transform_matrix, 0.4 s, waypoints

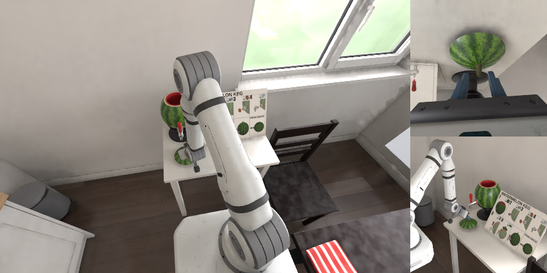R 543 146 82, 62 19 -76, -29 96 0, 37. Base. Head -10 50. Camera 0 137 837, 63 -11 -77, -17 -98 0
matrix: -0.730 -0.288 0.620 0.543 -0.218 0.958 0.188 0.146 -0.648 0.002 -0.762 0.082; gripper: 0.037
base: 0.000 0.000 0.000
head: -0.174 0.871

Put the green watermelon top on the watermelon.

matrix: -0.737 -0.288 0.612 0.561 -0.223 0.958 0.182 0.152 -0.639 -0.002 -0.770 0.061
